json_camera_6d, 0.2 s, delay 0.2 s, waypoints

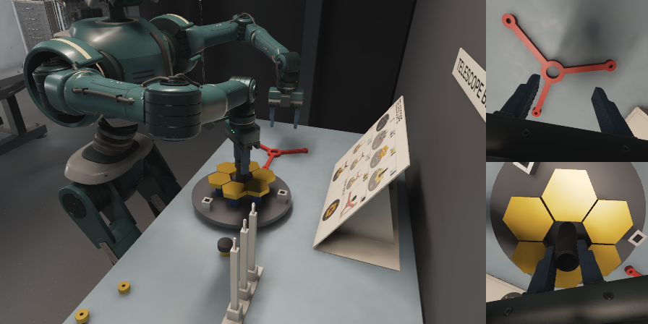R -3 11 911, 0 87 49, -44 -44 78, 27. L 140 -131 1177, -2 87 50, 99 9 -13, 69. Base. Camera 1382, 1 -87 -50
{"right": {"position": [-0.003, 0.011, 0.911], "rotation": [-0.897, 0.215, -0.387, -0.443, -0.441, 0.781], "gripper": 0.027}, "left": {"position": [0.140, -0.131, 1.177], "rotation": [0.157, -0.488, 0.859, 0.987, 0.092, -0.129], "gripper": 0.069}, "base": [0.000, 0.000, 0.000]}

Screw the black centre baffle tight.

{"right": {"position": [-0.005, 0.012, 0.912], "rotation": [-0.903, -0.204, 0.378, 0.429, -0.435, 0.791], "gripper": 0.000}, "left": {"position": [0.140, -0.131, 1.177], "rotation": [0.157, -0.488, 0.859, 0.988, 0.091, -0.129], "gripper": 0.069}, "base": [0.000, 0.000, 0.000]}
